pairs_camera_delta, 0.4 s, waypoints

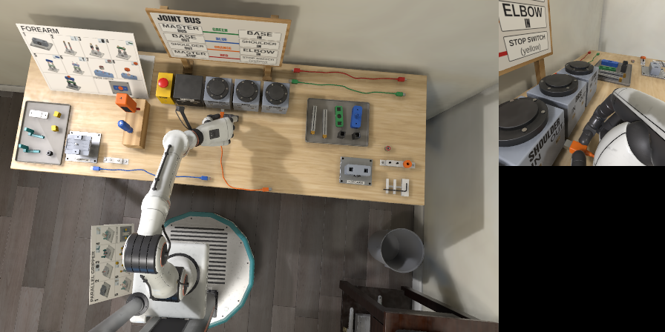R -108 -202 1407, 4 -41 91, 100 -2 -6, 2, tips 27 49 155, 26 80 156, 9 64 89, -14 61 79, -31 60 72. Base. Camera 2205, 0 -14 -99

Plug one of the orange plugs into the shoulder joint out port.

position x=+2 y=-10 z=+3 rotation rx=-0.6 ry=+0.3 rz=+2.0 grip=-2 thumb thumb_x=+1 thumb_y=+22 thumb_z=-11 index index_x=+5 index_y=-22 index_z=-14 middle middle_x=+0 middle_y=+0 middle_z=+1 ring ring_x=+0 ring_y=+0 ring_z=+0 little little_x=+1 little_y=-1 little_z=+1 | base forward=+1 left=+1 turn_left=+0.0
